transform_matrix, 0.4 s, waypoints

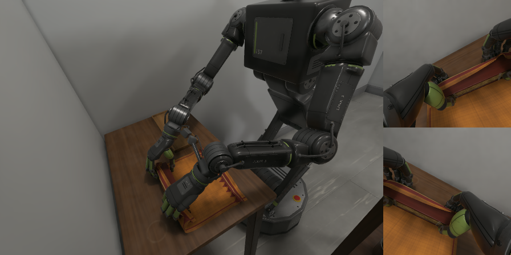R 614 34 29, 11 21 -97, 99 -2 10, 43, tips 15 15 125, 21 73 125, 4 73 125, -13 73 122, -28 71 109. L 614 175 29, 11 -20 -97, -99 -3 -11, 43, tips 15 -17 124, 21 -74 125, 4 -75 125, -13 -75 122, -28 -72 109. Base. Camera 652 504 549, -29 -75 -60, -88 45 -14
right matrix: -0.003 0.994 0.106 0.614 0.978 -0.019 0.208 0.034 0.209 0.105 -0.972 0.029; gripper: 0.043; thumb: 0.015 0.015 0.125; index: 0.021 0.073 0.125; middle: 0.004 0.073 0.125; ring: -0.013 0.073 0.122; little: -0.028 0.071 0.109
left matrix: 0.005 -0.994 0.110 0.614 -0.979 -0.027 -0.204 0.175 0.206 -0.107 -0.973 0.029; gripper: 0.043; thumb: 0.015 -0.017 0.124; index: 0.021 -0.074 0.125; middle: 0.004 -0.075 0.125; ring: -0.013 -0.075 0.122; little: -0.028 -0.072 0.109
base: 0.000 0.000 0.000

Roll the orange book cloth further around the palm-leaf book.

right matrix: -0.003 0.994 0.106 0.615 0.978 -0.019 0.208 0.033 0.209 0.104 -0.972 0.028; gripper: 0.028; thumb: 0.016 0.025 0.123; index: 0.021 0.072 0.125; middle: 0.004 0.072 0.125; ring: -0.013 0.074 0.122; little: -0.028 0.073 0.110
left matrix: 0.006 -0.994 0.111 0.616 -0.979 -0.028 -0.203 0.175 0.205 -0.107 -0.973 0.027; gripper: 0.028; thumb: 0.016 -0.027 0.123; index: 0.021 -0.071 0.125; middle: 0.004 -0.073 0.125; little: -0.028 -0.074 0.109
